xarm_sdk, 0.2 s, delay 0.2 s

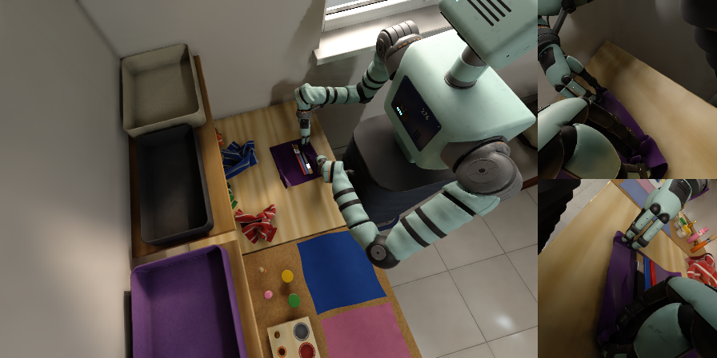R 319 -219 18, 0 0 -100, 32 95 0, 20, tips 13 22 104, 18 55 105, 3 54 105. L 302 -56 25, 0 0 -100, 1 100 0, 16, tips 13 -24 105, 18 -51 106, 3 -53 105. Base. Camera 568 332 955, -4 -40 -92, -96 25 -7
right.set_servo_cartesian([318.6, -218.5, 18.2, -179.9, -0.3, 161.2])
right.set_gripper_position(207)
right.move_thumb(13.0, 22.1, 104.2)
right.move_index(17.5, 54.8, 105.1)
right.move_middle(3.2, 53.9, 105.1)
left.set_servo_cartesian([301.6, -55.6, 24.6, -180.0, 0.1, 179.5])
left.set_gripper_position(166)
left.move_thumb(12.6, -23.6, 104.6)
left.move_index(17.9, -50.6, 105.9)
left.move_middle(3.4, -53.3, 105.5)
base.move(0.0, 0.0, 0.0)

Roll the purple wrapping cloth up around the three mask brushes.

right.set_servo_cartesian([318.6, -218.6, 18.2, -179.9, -0.2, 161.2])
right.set_gripper_position(89)
right.move_thumb(13.1, 27.6, 104.2)
right.move_index(17.5, 48.5, 105.1)
right.move_middle(3.2, 46.0, 105.2)
left.set_servo_cartesian([301.4, -55.6, 24.6, -180.0, 0.1, 179.5])
left.set_gripper_position(0)
left.move_thumb(12.7, -31.0, 104.6)
left.move_index(17.9, -38.8, 104.3)
left.move_middle(3.4, -44.4, 105.5)
base.move(0.0, -0.1, 0.0)
